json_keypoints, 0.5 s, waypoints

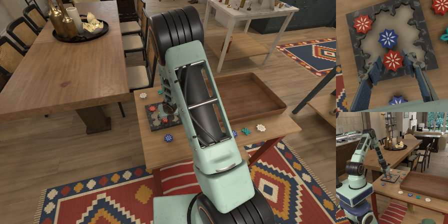R 557 100 52, 42 9 -90, 21 -98 0, 53. Base. Camera -3 129 763, 64 -5 -76, -8 -100 0
{"arm": {"points": [506.7, 89.2, 160.8, 549.5, 135.2, 52.4, 564.8, 64.2, 52.5]}, "base": [0.0, 0.0, 0.000]}

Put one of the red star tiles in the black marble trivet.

{"arm": {"points": [507.0, 89.4, 154.6, 548.4, 143.0, 46.2, 566.9, 57.0, 46.4]}, "base": [0.0, -0.3, 0.000]}
